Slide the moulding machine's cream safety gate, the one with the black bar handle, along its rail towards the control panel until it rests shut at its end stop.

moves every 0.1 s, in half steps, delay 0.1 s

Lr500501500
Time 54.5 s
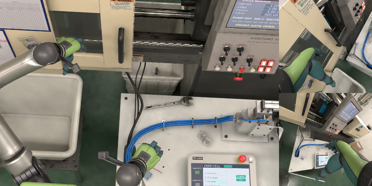C566 R518868347500600500552500585096t515488623i521606624m504606625r487607622l472604602e535856254 L456868440501600501449501414096t515512623i521394624m504394625r487393622l472396602e373865400

L500502500504502501500t500494501i500506501m500506500r500506500l500504502
L502504499510504503500t500489501i500511501m500512500r500512500l500509504
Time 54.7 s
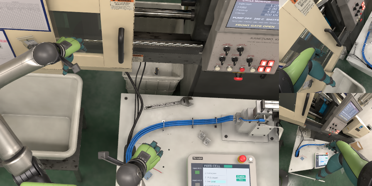C566 R518868347500600500552500585096t515488623i521606624m504606625r487607622l472604602e535856254 L456868440501600501449501414096t515512623i521395624m504394625r487394622l472396602e373865401

L502508499516508502500t500488501i500512501m500512500r500512500
L502512499524512504500t500487500i500512500m500512500r500512500
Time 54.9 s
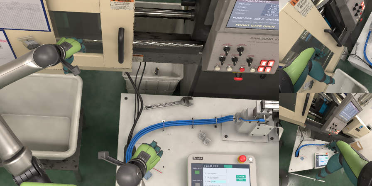C566 R518868347500600501552500585096t515488623i521606624m504606625r487607622l472604602e535856254 L456868440499600506447504415085t515503624i521404626m504403625r487403622l472402605e373866400

L500516500529514506500t500488500i500511500m500512500r500512500l501505503
L500518500531516507500t500488500i500510500m500512500r500512500l501510503
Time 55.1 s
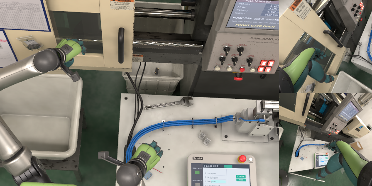C566 R518868347500600501552500585096t515488623i521606624m504606625r487607622l472604602e535856254 L456869440499599512444510418075t515498624i521409626m504408625r488408622l472404606e371867401

L501518498531518507500t500495500i500501500m500501500r500505500l501510502
L501520498533520507500t501482498i500508499m500504499r500504500l500509501
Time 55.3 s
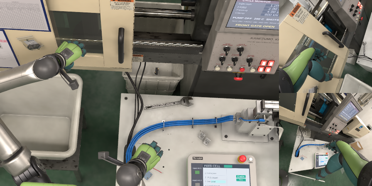C566 R518868347500600501552500585096t515488623i521606624m504606625r487607622l472604602e535856254 L456871441497597524439518423059t515490624i521416626m504416625r488416622l473409608e368870401

L499520498532522505500t500498500i500504500m500504500
L496520499532522505500t500490499i500508500m500506500
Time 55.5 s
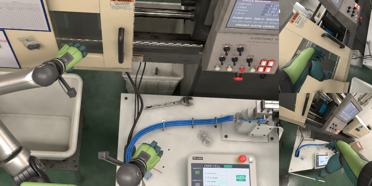C566 R518868347499600501552500585096t515488623i521606624m504606625r487607622l472604602e535856254 L456873441497592540432527432047t516481624i521420625m504418625r488419622l473417609e366874402

L494520500532522505500t499506500i500499500m500502500
L494520500530524504500t500505500
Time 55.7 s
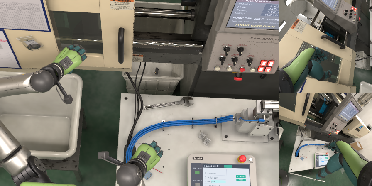C566 R518868347500600501552500585096t515488623i521606624m504606625r487607622l472604602e535856254 L456875441499586551426534442042t515479624i521423625m504421625r488420622l472418609e363880405

L496518501528526506500m500499500
L498520501528526506500
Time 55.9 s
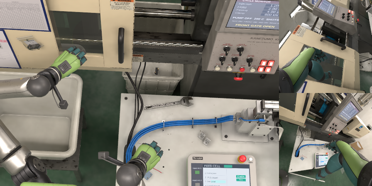C566 R518868347499600501552500585096t515488623i521606624m504606625r487607622l472604602e535856254 L455877442503580560420538453048t515484624i521421625m504421625r488420622l472418609e361888408

L502520501528526506500
L504522501527526507500
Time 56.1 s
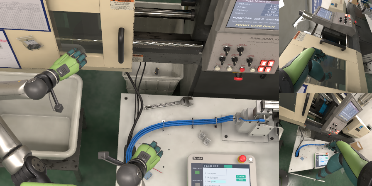C566 R518868347500600501552500585096t515488623i521606624m504606625r487607622l472604602e535856254 L455879442508573568416541466050t515486624i521420625m504421625r488420622l472418609e361898413

L510522503526528509500
L517522505526528509500e592624557
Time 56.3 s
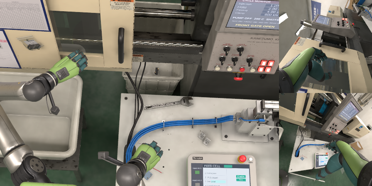C566 R518868347500600501552500585096t515488623i521606624m504606625r487607622l472604602e535856254 L456881443513566574412542479050t515486624i521420625m504421625r488420622l472418609e366911419

L523524506528526510500
L525526509528524512500
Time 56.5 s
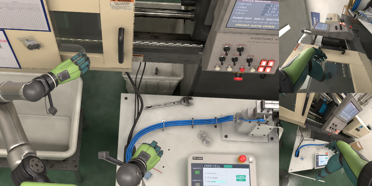C566 R518868347500600501552500585096t515488623i521606624m504606625r487607622l472604602e535856254 L458883443519559579409540492050t515486624i521420625m504421625r488420622l472418609e376925426

L533526509525524513500
L542528512527524514500
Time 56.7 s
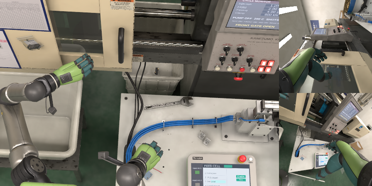C566 R518868347500600501552500585096t515488623i521606624m504606625r487607622l472604602e535856254 L461886445524551582407536505050t515486624i521420625m504421625r488420622l472418609e383935428

L553530512527524514500
L558532514527522514500
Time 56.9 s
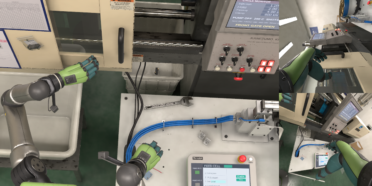C566 R518868347500600501552500585096t515488623i521606624m504606625r487607622l472604602e535856254 L467889446529544585406530517050t515486624i521420625m504421625r488420622l472418609e386940428

L564532516529522516500
L572534518529522516500
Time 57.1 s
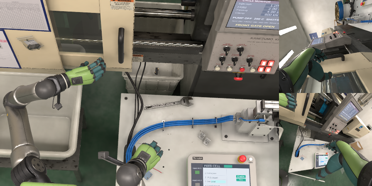C566 R518868347500600501552500585096t515488623i521606624m504606625r487607622l472604602e535856254 L474892448533537587406522527050t515486624i521420625m504421625r488420622l472418609e388944427

L570532517527518514500
L564528516523516513500
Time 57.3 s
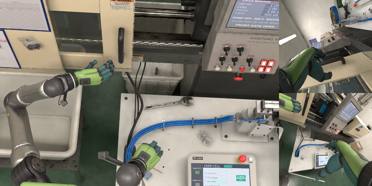C566 R518868347500600501552500585096t515488623i521606624m504606625r487607622l472604602e535856254 L482895450538530587408513536050t515486624i521420625m504421625r488420622l472418609e388945427

L553522512518514509500
L539516511513510506500
